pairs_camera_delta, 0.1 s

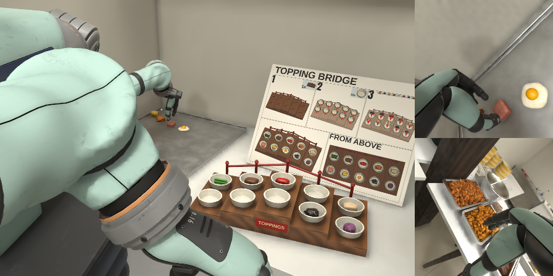R 13 151 318, 0 90 43, 98 9 -17, 81, tips 13 -10 103, 18 89 104, 3 89 105. L -127 -79 1366, -10 88 46, -33 40 -85, 16, tips 12 -19 104, 13 -60 105, 5 -36 62. Base. Camera 557, 0 -90 -43

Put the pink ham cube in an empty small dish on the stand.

R: position x=+0 y=+0 z=+0 | L: position x=+0 y=+3 z=+0 rotation rx=+0.1 ry=+0.0 rz=-0.1 grip=+4 thumb thumb_x=+0 thumb_y=+4 thumb_z=+0 index index_x=+0 index_y=-4 index_z=+0 middle middle_x=+0 middle_y=+0 middle_z=+0
